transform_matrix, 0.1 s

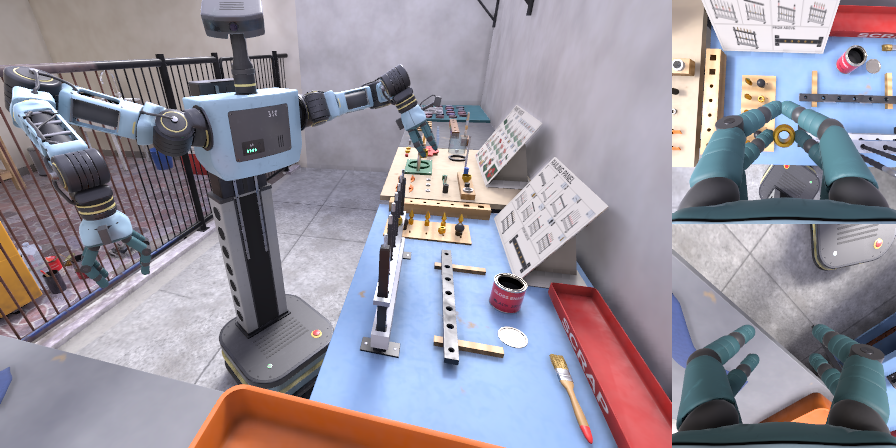R 271 -458 222, 0 0 -100, 18 98 0, 59, tips 19 -38 131, 19 37 131, -19 37 131, -19 -37 131. L 450 370 345, 42 27 -86, 55 -83 1, 0, tips 19 3 131, 19 -8 131, -19 -18 131, -19 19 131. Base. Camera 992 -494 618, -66 58 -47, 67 74 -3
right matrix: -0.983 0.181 -0.001 0.271 0.181 0.983 0.003 -0.458 0.001 0.003 -1.000 0.222; gripper: 0.059; thumb: 0.019 -0.038 0.131; index: 0.019 0.037 0.131; middle: -0.019 0.037 0.131; ring: -0.019 -0.037 0.131
left matrix: 0.719 0.553 0.421 0.450 0.480 -0.833 0.275 0.370 0.503 0.005 -0.864 0.345; gripper: 0.000; thumb: 0.019 0.003 0.131; index: 0.019 -0.008 0.131; middle: -0.019 -0.018 0.131; ring: -0.019 0.019 0.131
base: 0.000 0.000 0.000

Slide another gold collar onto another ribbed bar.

right matrix: -0.983 0.181 -0.002 0.272 0.181 0.983 0.005 -0.458 0.003 0.004 -1.000 0.222; index: 0.019 0.038 0.131; middle: -0.019 0.038 0.131; ring: -0.019 -0.038 0.131
left matrix: 0.727 0.539 0.425 0.481 0.469 -0.842 0.266 0.298 0.501 0.005 -0.865 0.370; thumb: 0.019 -0.004 0.128; index: 0.019 0.004 0.125; middle: -0.019 -0.004 0.126; ring: -0.019 0.006 0.126
